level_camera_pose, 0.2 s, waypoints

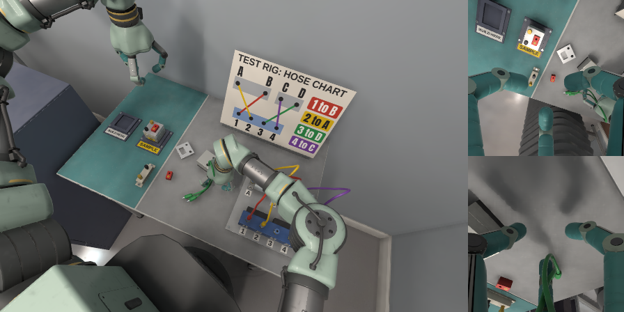R 1 724 277, -13 99 2, -11 0 -99, 52, tips 0 -34 147, 30 17 146, -30 17 146. L -211 437 477, 0 100 0, 85 0 52, 44, tips 0 31 133, 26 -15 133, -26 -15 133. Base. Camera 765, 8 88 47, 100 -9 0
R500681319487599502489500401052t500500500i500500500m500500500 L447609369500600500585500552044t500500500i500500500m500500500 B500500500

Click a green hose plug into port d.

R503683320497600501489500401052 Lm500500501
